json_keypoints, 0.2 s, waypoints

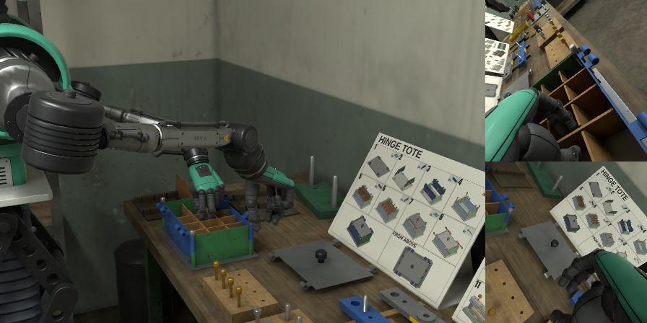R 436 -329 203, 0 0 -100, 90 43 0, 31, tips 15 24 124, 24 70 125, 6 70 125, -10 40 66, -22 39 60. L 447 49 62, 0 -5 -100, -2 100 -5, 20, tips 16 -27 124, 25 -62 125, 6 -63 125, -10 -41 59, -22 -41 54. Base. Camera -39 -1276 664, 39 87 -31, 91 -41 0
{"right": {"points": [436.2, -328.5, 322.5, 412.8, -339.7, 202.6, 458.9, -317.9, 202.4], "thumb": [14.7, 24.0, 123.8], "index": [23.6, 70.1, 125.2], "middle": [6.4, 70.0, 125.2], "ring": [-10.1, 40.0, 66.1], "little": [-21.8, 39.0, 59.7]}, "left": {"points": [446.0, 54.8, 181.7, 446.2, 69.1, 60.9, 447.0, 29.2, 62.8], "thumb": [15.6, -27.3, 124.3], "index": [24.6, -61.8, 125.4], "middle": [6.5, -62.9, 124.8], "ring": [-9.9, -40.9, 59.4], "little": [-22.0, -40.5, 54.2]}, "base": [0.0, 0.0, 0.000]}

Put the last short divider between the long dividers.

{"right": {"points": [436.6, -327.6, 322.6, 413.1, -338.8, 202.7, 459.4, -316.9, 202.5], "thumb": [14.8, 23.8, 123.9], "middle": [6.4, 70.3, 125.2], "ring": [-10.2, 40.3, 66.1], "little": [-21.5, 39.0, 59.8]}, "left": {"points": [446.0, 54.8, 181.8, 446.1, 71.4, 60.9, 447.0, 27.1, 63.0], "thumb": [14.6, -27.3, 124.3], "index": [23.7, -66.4, 124.9], "middle": [6.4, -65.8, 124.8], "ring": [-9.9, -40.7, 64.5], "little": [-22.0, -40.5, 57.1]}, "base": [0.0, -0.3, 0.000]}
